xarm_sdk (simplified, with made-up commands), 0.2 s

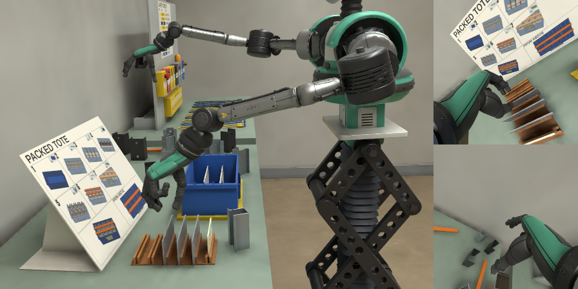R 726 -349 332, 21 -2 -98, 97 -9 21, 96, tips 15 -12 123, 23 106 124, 6 106 125, -10 40 66, -21 39 59. L 510 435 120, 0 0 -100, -100 0 0, 23, tips 15 -28 124, 24 -66 125, 6 -66 125, -10 -40 66, -22 -39 59. Base. Camera 329 1396 507, 6 -97 -25, -100 -5 -4
right.set_servo_cartesian([726.1, -348.8, 331.5, 168.1, 0.3, 84.9])
right.set_gripper_position(850)
right.move_thumb(15.2, -12.3, 123.0)
right.move_index(23.2, 105.6, 124.3)
right.move_middle(5.9, 106.4, 125.3)
right.move_ring(-9.6, 40.4, 66.3)
right.move_little(-21.3, 38.6, 59.5)
left.set_servo_cartesian([510.3, 435.2, 119.9, 179.9, 0.0, -89.9])
left.set_gripper_position(206)
left.move_thumb(15.0, -27.9, 123.9)
left.move_index(23.7, -65.9, 125.2)
left.move_middle(6.5, -66.4, 125.2)
left.move_ring(-9.8, -40.4, 65.8)
left.move_little(-21.5, -38.9, 59.5)
base.move(0.0, 0.0, 0.0)

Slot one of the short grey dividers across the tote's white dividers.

right.set_servo_cartesian([726.3, -349.2, 331.2, 168.1, 0.3, 84.9])
right.move_thumb(14.9, -12.0, 123.1)
right.move_index(22.6, 105.7, 124.2)
right.move_middle(5.5, 106.4, 125.3)
right.move_ring(-9.6, 40.6, 66.3)
right.move_little(-21.1, 38.4, 60.0)
left.set_servo_cartesian([510.9, 438.1, 95.5, 179.8, 0.4, -89.8])
left.set_gripper_position(205)
left.move_thumb(15.0, -27.7, 123.9)
left.move_index(23.7, -65.8, 125.2)
left.move_middle(6.4, -66.5, 125.1)
left.move_ring(-9.8, -40.4, 65.6)
left.move_little(-21.2, -39.0, 59.0)
base.move(0.0, 0.1, 0.0)
